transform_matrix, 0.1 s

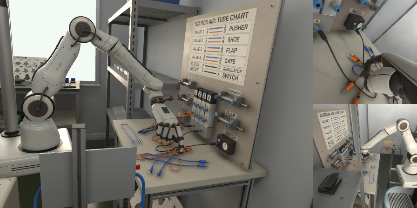R 586 -167 876, -9 -2 -100, 15 -99 1, 0, tips 46 111 134, 41 157 172, 8 57 91, -14 53 84, -31 53 77. Base. Camera 74 -988 1311, 46 85 -24, 88 -46 8
matrix: 0.985 0.148 -0.087 0.586 0.146 -0.989 -0.023 -0.167 -0.090 0.010 -0.996 0.876; gripper: 0.000; thumb: 0.046 0.111 0.134; index: 0.041 0.157 0.172; middle: 0.008 0.057 0.091; ring: -0.014 0.053 0.084; little: -0.031 0.053 0.077
base: 0.000 0.000 0.000

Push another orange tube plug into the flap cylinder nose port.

matrix: 0.985 0.148 -0.093 0.585 0.147 -0.989 -0.017 -0.173 -0.095 0.003 -0.995 0.874; index: 0.040 0.156 0.173; ring: -0.014 0.053 0.083; little: -0.031 0.053 0.078
